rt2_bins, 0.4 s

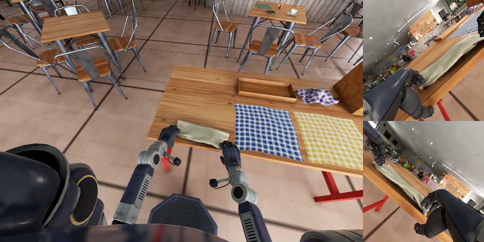R 413 -134 6, 55 12 -82, 81 17 57, 46, tips 15 16 125, 21 77 126, 4 77 125, -13 77 122, -28 80 109. L 440 120 8, 41 -9 -91, -89 19 -42, 62, tips 15 -8 124, 21 -86 125, 4 -85 125, -13 -86 122, -27 -88 109. Base. Head 12 54. Camera 102 15 661, 57 12 -81, 20 -98 0

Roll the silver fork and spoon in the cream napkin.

0 128 128 120 129 125 128 134 128 128 128 128 128 128 128 128 128 128 128 128 128 128 128 128 128 120 128 127 128 90 128 128 128 128 128 128 128 128 128 128 128 128 128 128 128 128 128 128 128 128
